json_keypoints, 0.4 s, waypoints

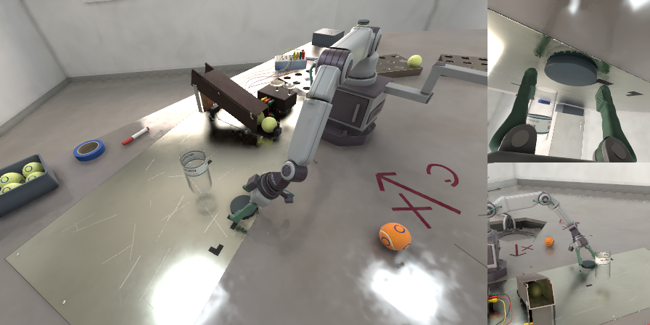R 564 -26 747, 29 -57 -77, 89 46 0, 100. Camera 822 289 1288, -48 -55 -68, -71 70 -6
{"arm": {"points": [528.6, 42.0, 839.6, 510.4, -53.9, 747.5, 617.0, 1.2, 747.3]}}

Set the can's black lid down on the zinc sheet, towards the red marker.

{"arm": {"points": [527.5, 41.7, 832.5, 509.5, -54.1, 740.4, 616.0, 1.1, 740.3]}}
